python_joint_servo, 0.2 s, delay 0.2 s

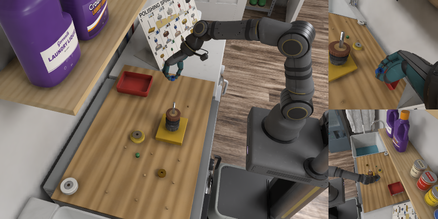R joints 1 14 -19 99 46 49 -63, 527 -44 189, -2 13 -99, 93 37 3, 14, tips 13 27 104, 20 54 105, 5 53 105. Torso joints 540. Base. Camera 400 723 902, 13 -63 -76, -97 -23 3
arm.servo_j([0.019, 0.253, -0.332, 1.721, 0.811, 0.861, -1.101])
arm.gripper.move(0.014)
arm.move_thumb(0.013, 0.027, 0.104)
arm.move_index(0.020, 0.054, 0.105)
arm.move_middle(0.005, 0.053, 0.105)
torso.move(0.540)
base.move(0.000, 0.000, 0.000)

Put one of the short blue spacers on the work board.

arm.servo_j([0.178, 0.553, -0.319, 1.684, 1.110, 0.812, -1.520])
arm.gripper.move(0.000)
arm.move_thumb(0.014, 0.041, 0.100)
arm.move_index(0.019, 0.047, 0.103)
arm.move_middle(0.005, 0.047, 0.102)
